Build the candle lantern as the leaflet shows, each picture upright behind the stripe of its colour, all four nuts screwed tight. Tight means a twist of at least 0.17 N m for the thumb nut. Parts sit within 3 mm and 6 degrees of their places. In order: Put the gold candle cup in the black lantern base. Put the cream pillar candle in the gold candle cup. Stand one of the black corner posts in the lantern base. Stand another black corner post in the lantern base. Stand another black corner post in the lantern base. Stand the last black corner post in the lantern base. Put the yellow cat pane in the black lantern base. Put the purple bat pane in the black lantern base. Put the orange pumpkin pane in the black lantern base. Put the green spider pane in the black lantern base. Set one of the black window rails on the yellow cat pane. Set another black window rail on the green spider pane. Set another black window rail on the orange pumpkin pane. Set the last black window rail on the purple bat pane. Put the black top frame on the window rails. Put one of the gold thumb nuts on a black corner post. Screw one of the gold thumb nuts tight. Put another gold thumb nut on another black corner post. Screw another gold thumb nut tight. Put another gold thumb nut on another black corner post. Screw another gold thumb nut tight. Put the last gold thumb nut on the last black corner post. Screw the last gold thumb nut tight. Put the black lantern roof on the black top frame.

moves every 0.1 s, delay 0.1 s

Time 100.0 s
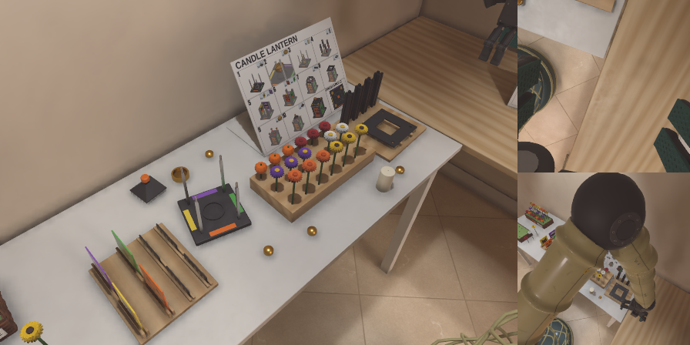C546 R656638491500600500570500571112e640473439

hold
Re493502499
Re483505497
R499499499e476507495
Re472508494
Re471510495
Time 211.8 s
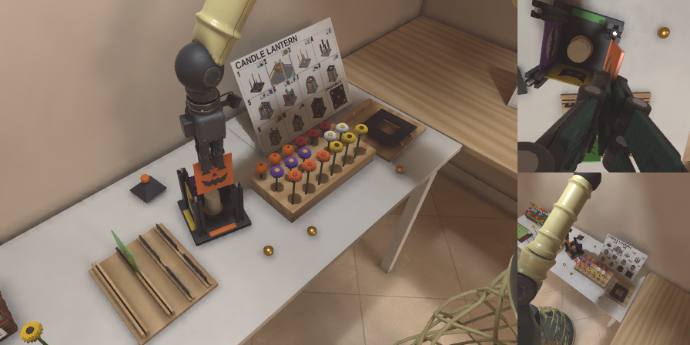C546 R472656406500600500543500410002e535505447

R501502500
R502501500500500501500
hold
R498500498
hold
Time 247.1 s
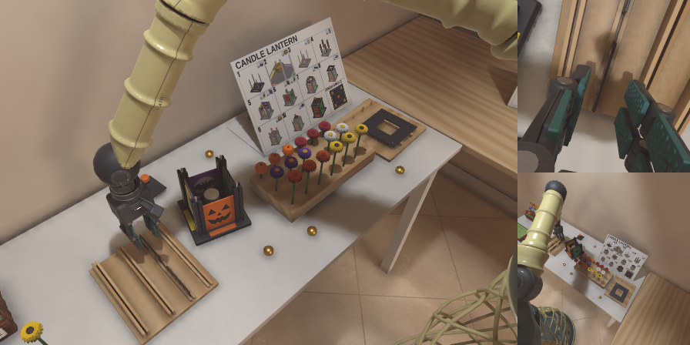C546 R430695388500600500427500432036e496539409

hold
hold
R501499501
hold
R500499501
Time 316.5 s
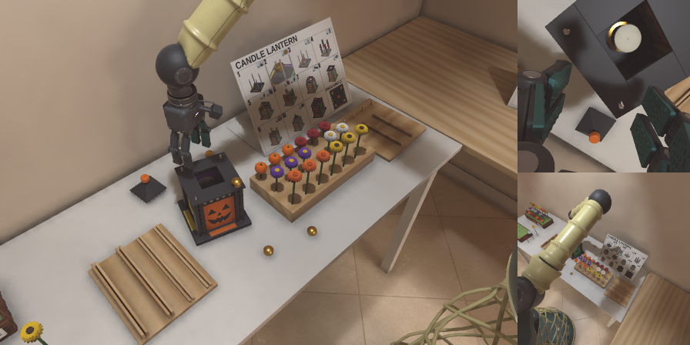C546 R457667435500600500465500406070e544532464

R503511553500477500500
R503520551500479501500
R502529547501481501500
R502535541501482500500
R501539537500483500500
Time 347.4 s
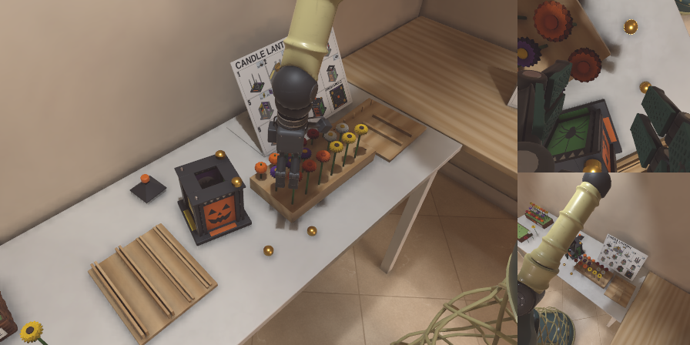C546 R519669411500600500505500400070e550503453

R533504480500453500500
R526512484500463499500
R518521490500474499500
R511528494499484499500
R506530497499491500500
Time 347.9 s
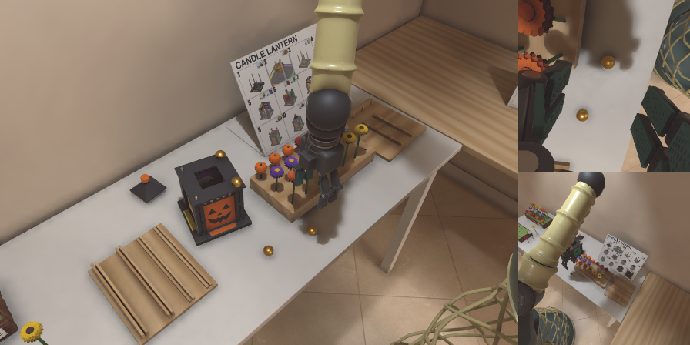C546 R531678404500600500562500422070e543510451

R503519498500496500500
hold
R500499499
hold
hold
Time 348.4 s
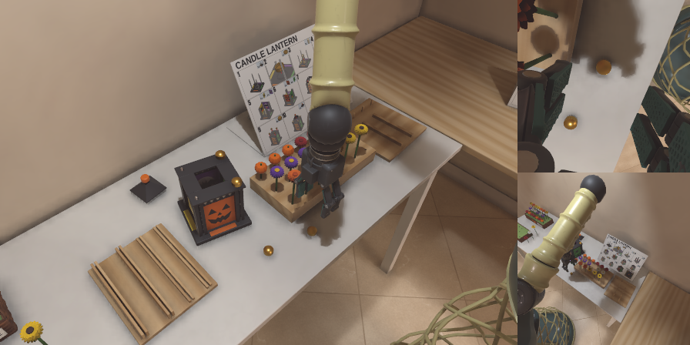C546 R532682403500600500565500424070e541515453

hold
R500500501
hold
R500500500
hold
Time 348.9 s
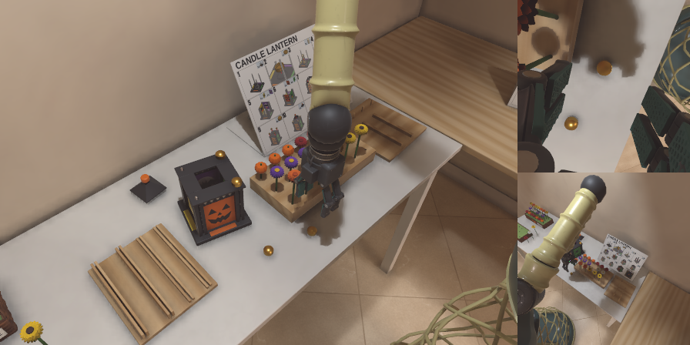C546 R532683404500600500565500424070e541515453

hold
hold
R500511499500500500473
R500525499
R500538500
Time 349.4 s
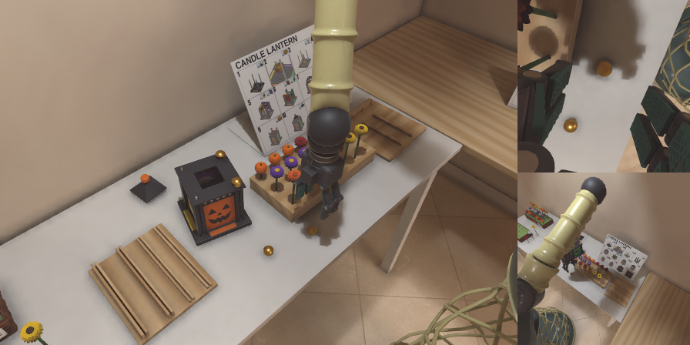C546 R532688404500600500565500424054e539522455

R499545500
R500544500
R501539499
R500530499
R500522499
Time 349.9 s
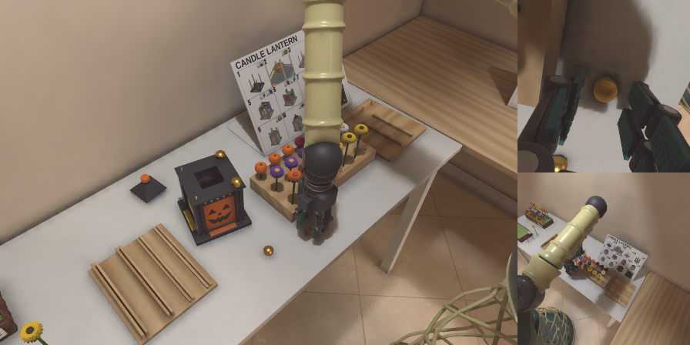C546 R532710404501600500565500424043e535545458

R500511499
R500503500
hold
R500500500500500500469
hold
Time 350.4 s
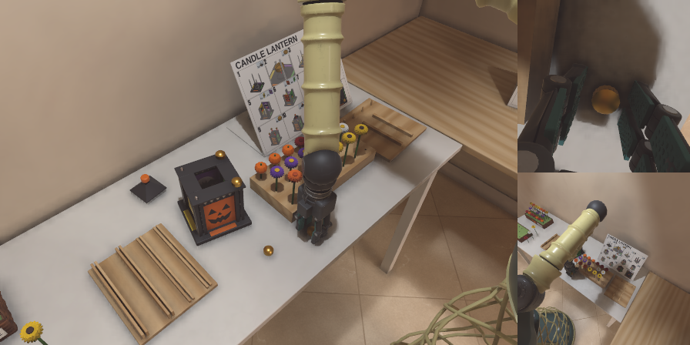C546 R532713404500600500565500424038e535548459

hold
R500500499
hold
hold
hold
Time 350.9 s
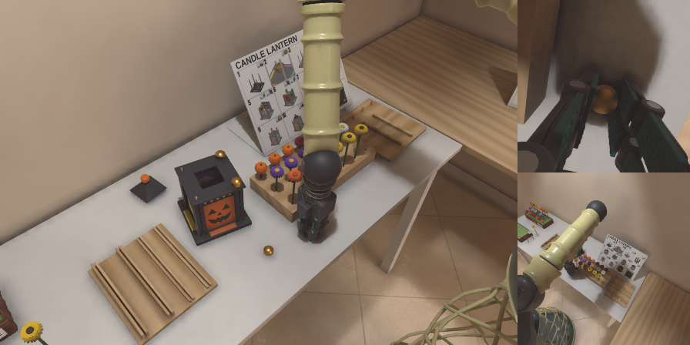C546 R532713404500600500565500424021e534548459

hold
hold
R500499499
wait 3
R501485500
R501471499
R500466499
R500469499
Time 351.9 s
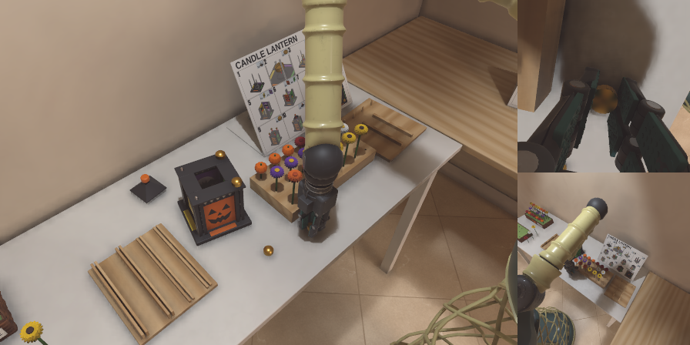C546 R532705404500600500565500424021e537538459

R500481499
R500494499
hold
hold
R497486500500494500500
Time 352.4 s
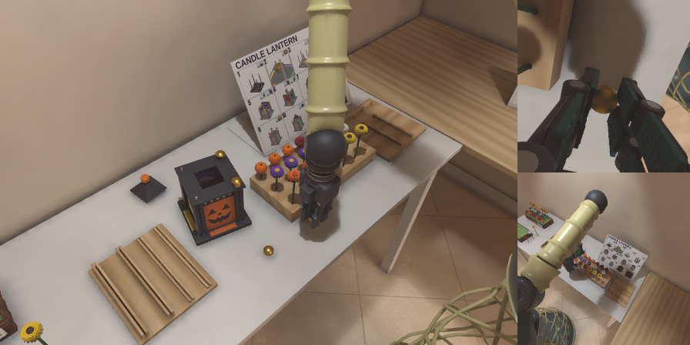C546 R532698404501600500565500424021e537533457

R492472499500488501500
R489459497500483500500
R489453497501480499500
R487453499501479500500e491435440
R487458500501479500500e492442435
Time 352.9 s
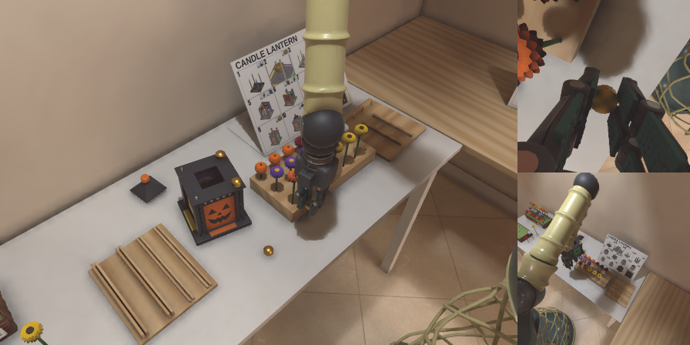C546 R527680403500600500584500445021e534504436

R486468501500477499500e487453427
R482481500500472499500e480471423
R477492499500466500500e477486427
R475497499501460500500
R473498500501456500500
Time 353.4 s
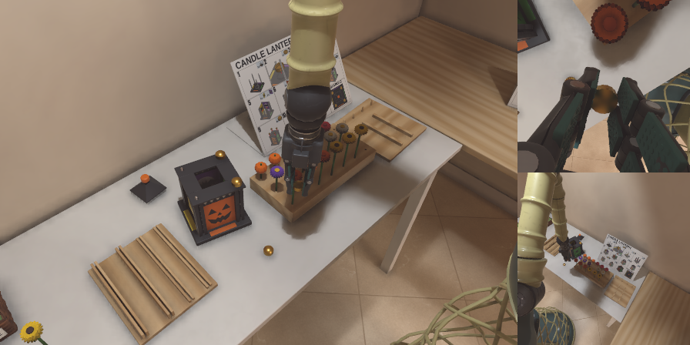C546 R517668403500600500600500497021e525490400

R473498501500455500500
R472498500500454500500
R472498499500454501500
R472498498500454501500e495503488
R472498498500455500500e495503490
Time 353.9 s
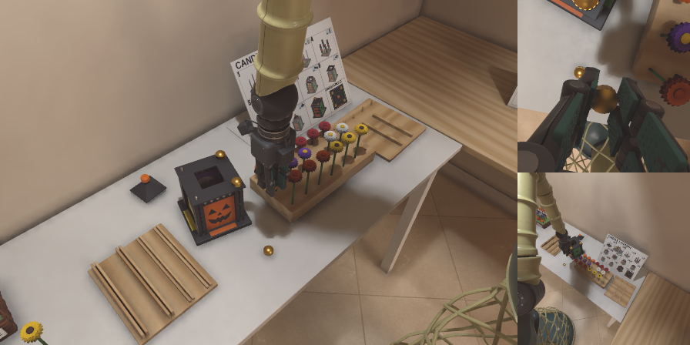C546 R503667403500600500567500574021e521492387

R472497499500455500500e497503498
R472498500500454501500
R472498500500454501500
R472498500500455500500
R472498499500455500500
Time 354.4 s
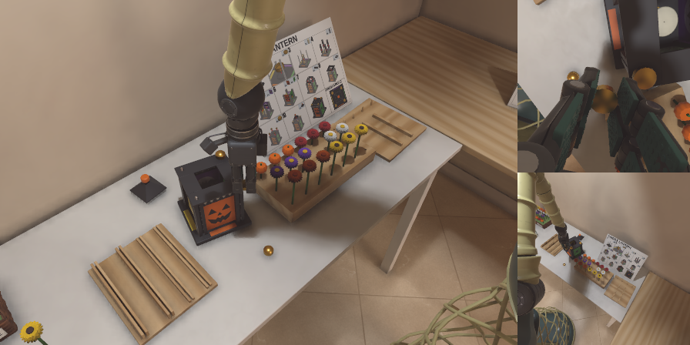C546 R487666402500600500485500599021e520494389

R471498498500454501500
R471498499500454501500
R472499499500455501500
R472501499500455501500
R472502499500454500500
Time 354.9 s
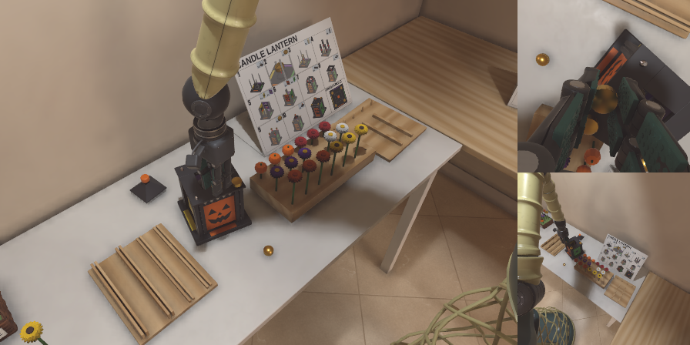C546 R471665402500600500415500552021e519498398

R475506499500459500500
R483513500500472501500e494519513
R491516499500484501500
R497511498
R499505499
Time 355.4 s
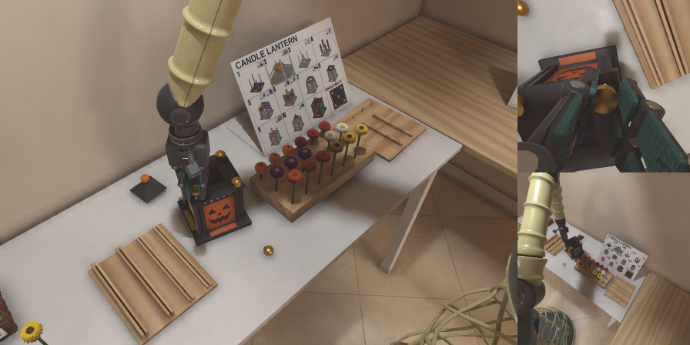C546 R462671401500600500400500499021e517507405

R500502500500500500500
R501502500
hold
hold
hold
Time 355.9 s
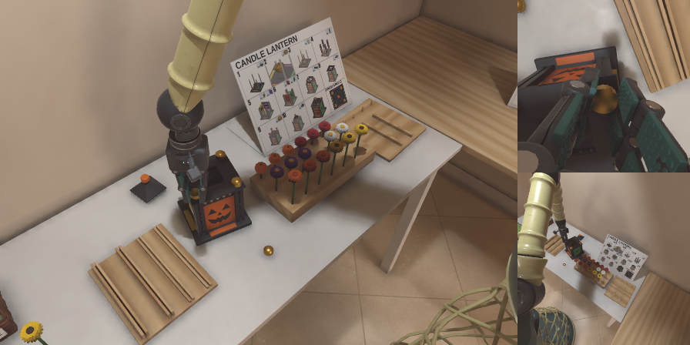C546 R461673401500600500400500499021e516508405

hold
hold
R499501500500499500500
R498502500
R498504499
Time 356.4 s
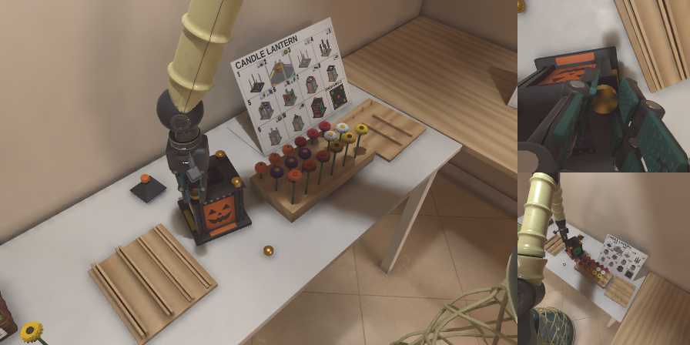C546 R461673401500600500400500498021e516508405

R499505499
R500505499
hold
hold
R500502499
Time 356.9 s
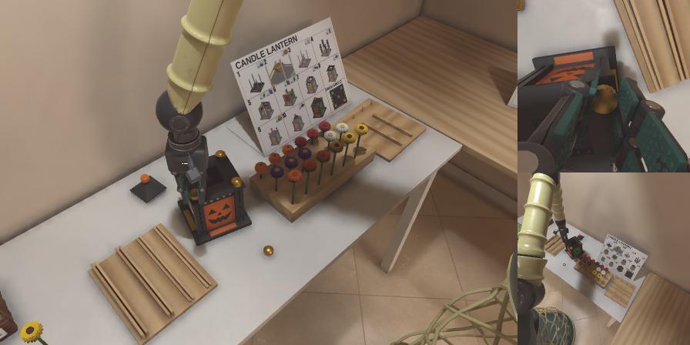C546 R461673401500600500400500498021e516509405

R500498499
R500496499
R501494499
R502497500
R501501500
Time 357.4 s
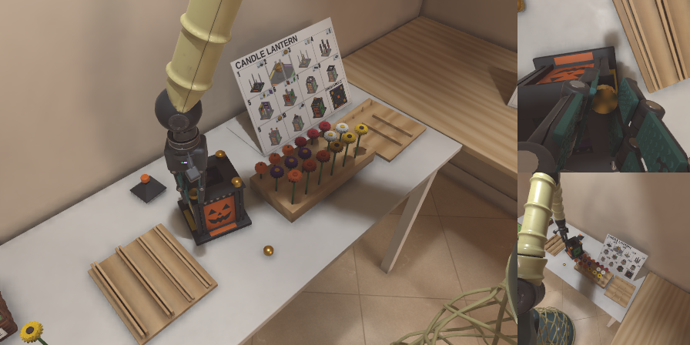C546 R461672401500600500400500498021e516507405

R500503500
R500502500
hold
hold
hold
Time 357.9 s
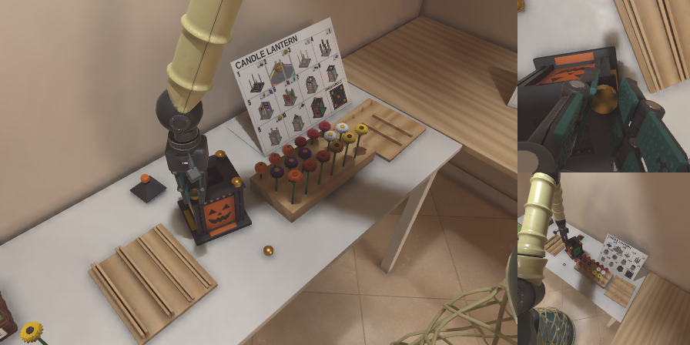C546 R461673401500600500400500498021e516508405

hold
R500501500
R500502500
R500504500
R500506499
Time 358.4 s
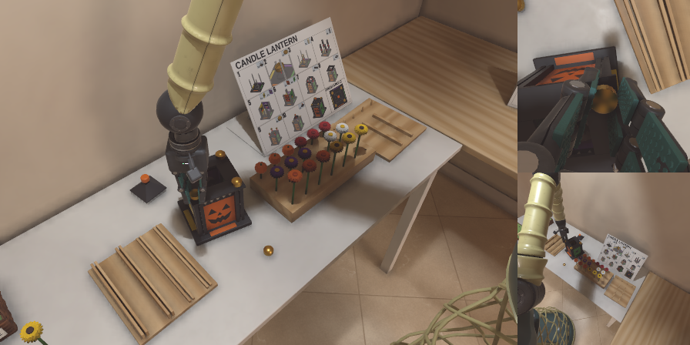C546 R461674401500600500400500498021e516509405

hold
hold
R500501500500523500500
R500501500500546500500
R500501500501553500500
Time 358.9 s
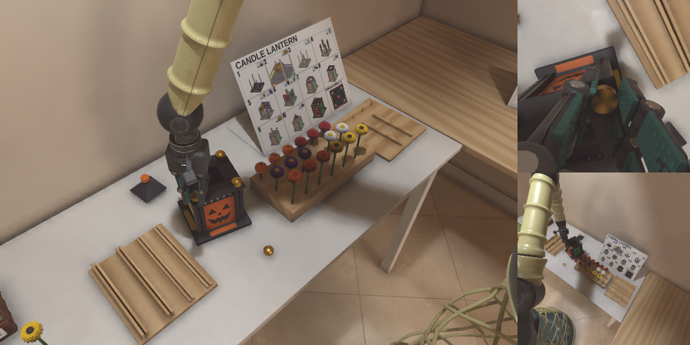C546 R461674401500600499405500531021e514509401

R500501500501554500500
R500501500500554500500
R500501500501554500500
R500501500501555500500e492502465
R500501500500555500500
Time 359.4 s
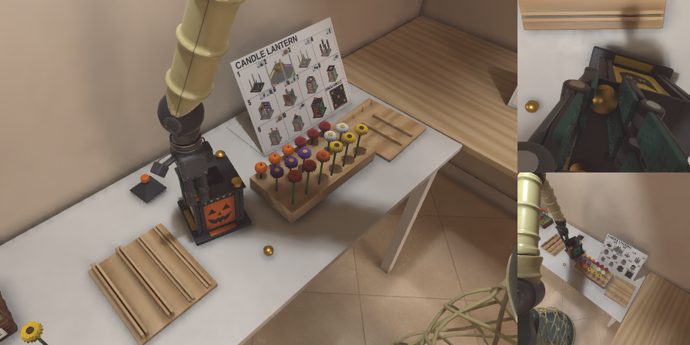C546 R462675401500600500476500597021e511508386

R500501500500554499500
R500501500500554499500
R500501500500555500500
R500501500501555500500e494510462
R500501500501554499500
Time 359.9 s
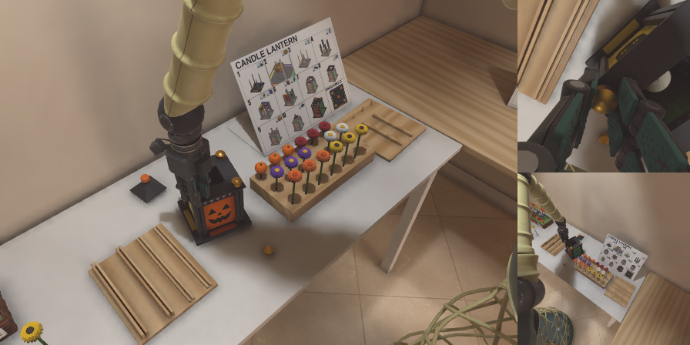C546 R461675401500600500571500571021e509511369

R500501500500554500500
R500501500500554500500
R500501501501554499500e496517461
R500501500501555499500
R499500500501555500500e498518464
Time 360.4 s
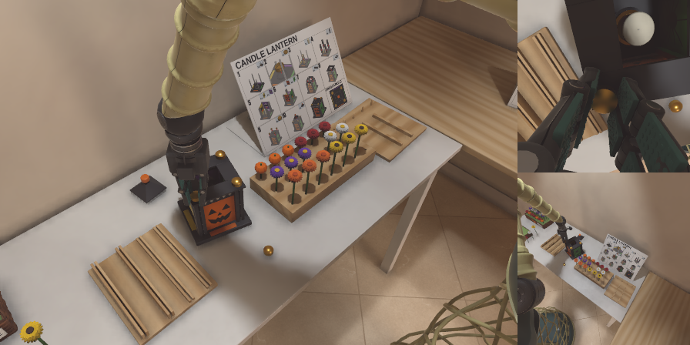C546 R461675401500600500597500477021e507518351

R499500500500554500500
R499501501500547500514
R500501501501512500512e500498505
R500501500501474500500
R499499500500455500500
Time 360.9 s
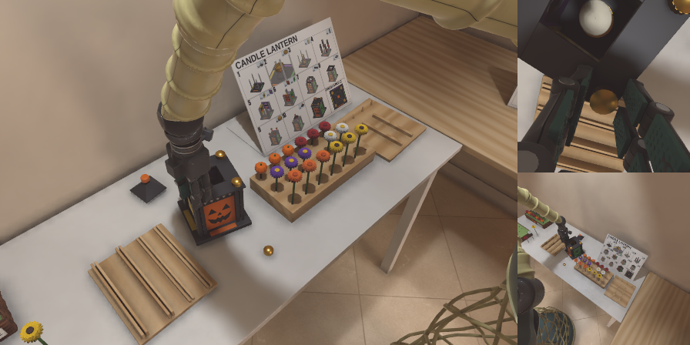C546 R461675401500600500581500441033e507519348

R500499500500450499500
R500499500500448500500
R501500499500448500500
R501500500500449500500
R500499501500449500500
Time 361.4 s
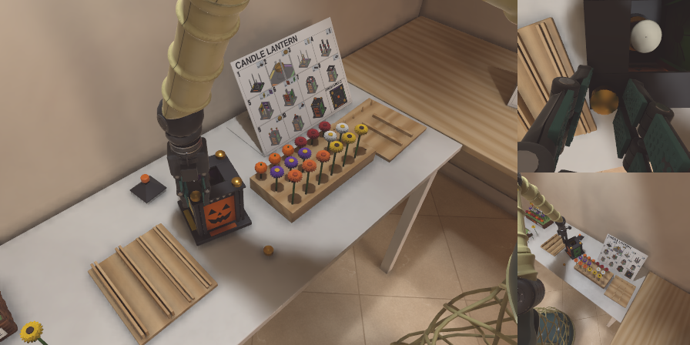C546 R461675401500600500594500534033e508512365

R500499500500449500500
R500500499500448499500
R500500499500448499500
R500499500499449500500
R500499500499449500500
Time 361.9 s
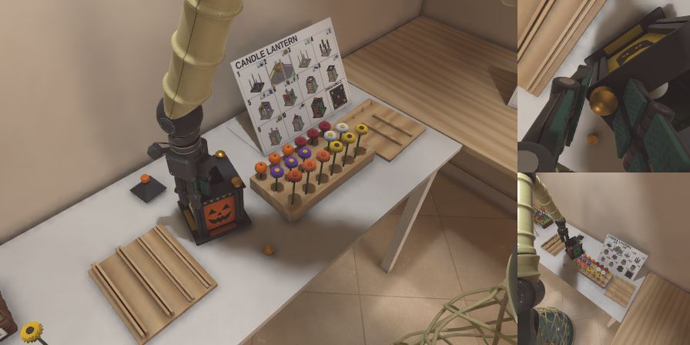C546 R461675401500600500524500597033e510509382

R500499500500449500500e504498524
R500500500500449500500
R500500499500449500500
R500500500500449500500
R500499500500449500500
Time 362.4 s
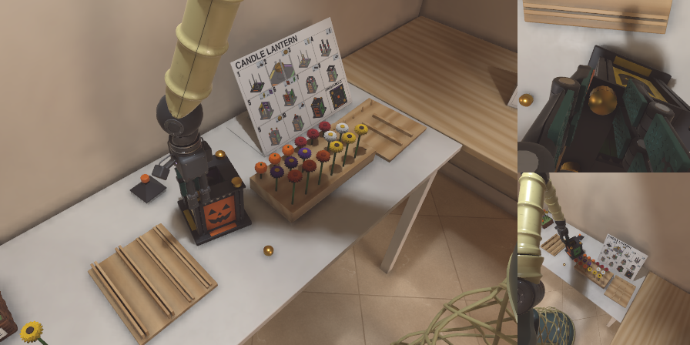C546 R461675401500600500432500574033e513509396

R500500500499449500500
R500500499499449500500
R500500500500449500500
R501500500500452500479
R501500500500484500500
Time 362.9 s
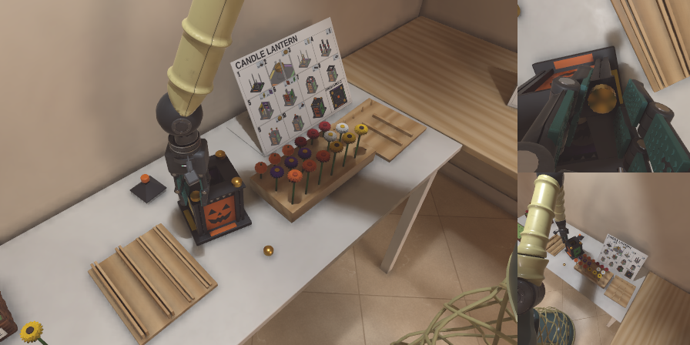C546 R461675401500600500401500487030e517511412

R500500500500525500500e496496483
R499500501500547500500
R499500500500553500500
R499500501501554500500
R500500501501554500500
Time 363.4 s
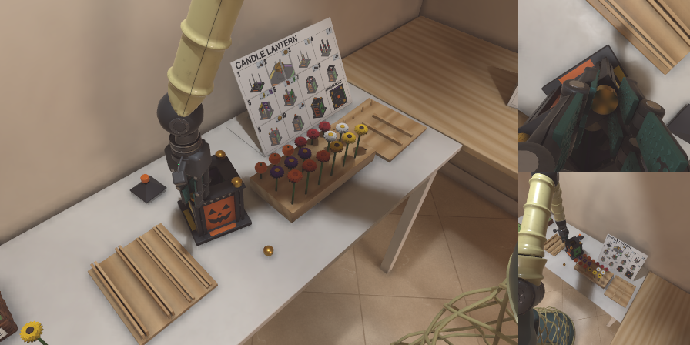C546 R461675401500600499418501557021e514509401

R499500501501553500500
R499500501501553500500
R500500501501553500500
R500499501501554499500
R500499501501554499500
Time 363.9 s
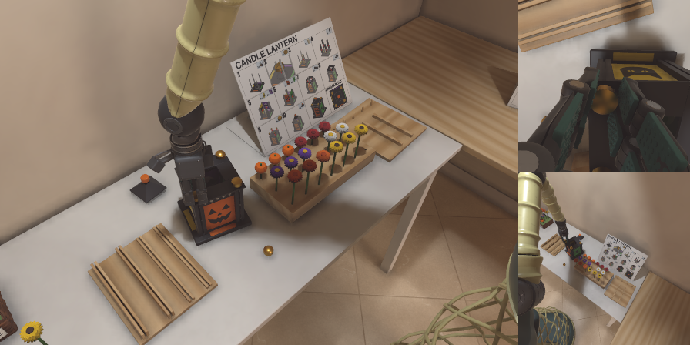C546 R462675401500600499502501600021e511509386

R500499501501553500500
R500499501501553500500
R499499501501553500500e494506464
R499499501501552500500
R499500500501552500500
